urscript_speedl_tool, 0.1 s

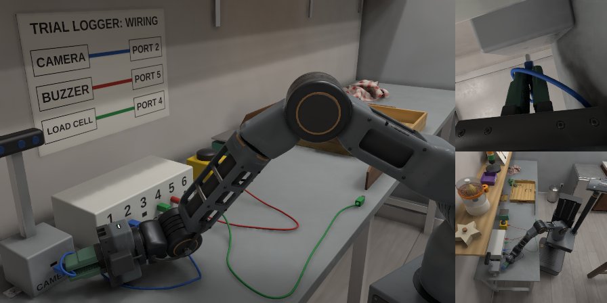R -262 430 610, -91 11 -41, 13 99 -2, 9. Base. Camera 481, 0 34 94, 100 0 0

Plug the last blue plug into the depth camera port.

speedl(in_tool([0.018, 0.001, 0.003, 0.00, 0.00, 0.00]), a=5)
rq_move(255)
set_base([0.000, 0.000, 0.00])
